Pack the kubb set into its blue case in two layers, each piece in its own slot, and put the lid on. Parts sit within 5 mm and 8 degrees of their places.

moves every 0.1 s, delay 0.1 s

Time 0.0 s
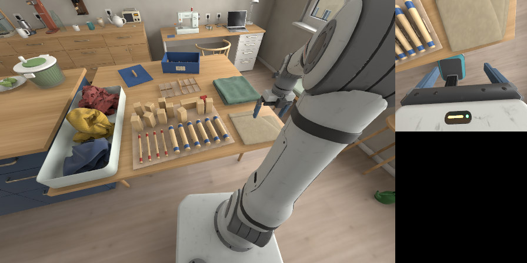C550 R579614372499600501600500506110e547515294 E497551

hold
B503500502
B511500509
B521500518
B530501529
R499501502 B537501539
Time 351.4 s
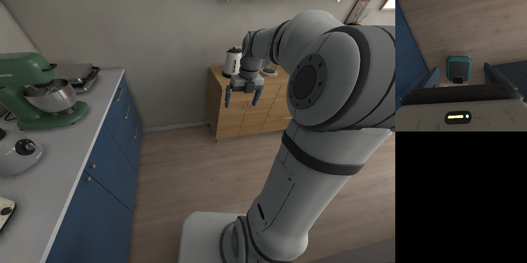C545 R544588380500600501599500512110e541516288 E503546

B518495478
R501500500 B522495475
B526495473
B530495470
B533495470
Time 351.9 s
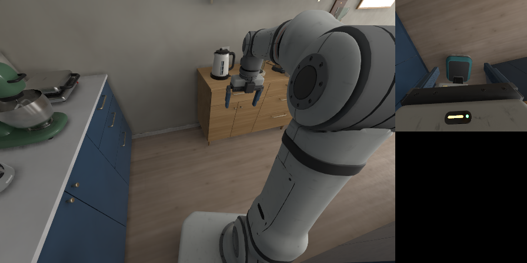C545 R545588380500600501599500512110e541516286 E503546

B535495467
B538494463
B541494460
B544493457
B547493451
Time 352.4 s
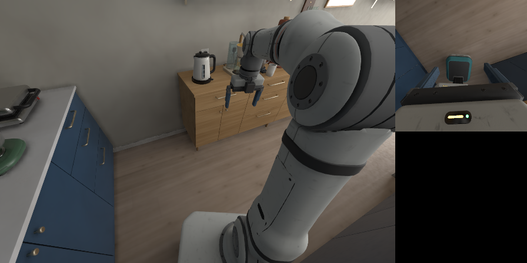C545 R545588380500600501599500512110e541516286 E503546

R501500500 B550492448
B551492446
B552492444
B554490444
B557489443
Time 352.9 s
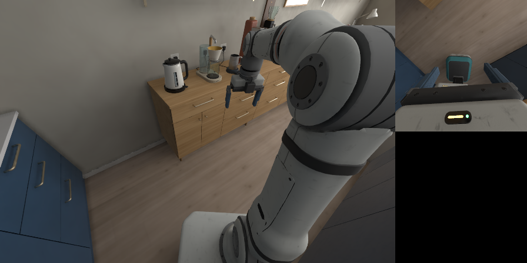C545 R545588380500600501599500512110e541516286 E503546

B557489442
B558488441
B559486441
B558486439
B559485438
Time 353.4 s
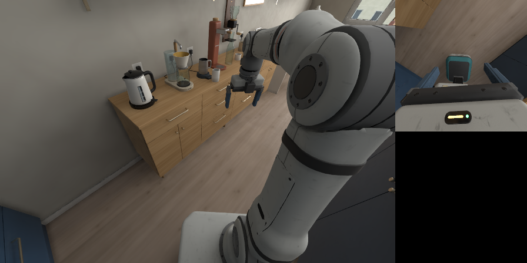C545 R545588380500600500599500512110e540516285 E503546

R501500500 B558483440
B557482441
B556481442
B555479445
B552479445
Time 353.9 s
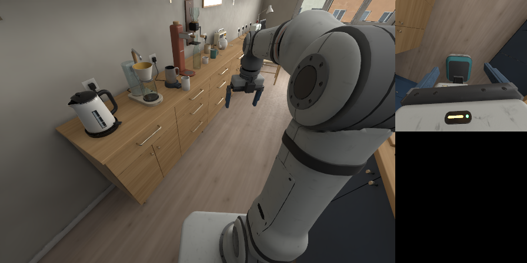C545 R545588380500600501599500512110e541516285 E503546

B549478448
B549476455
B546476456
B543475457
B541474462
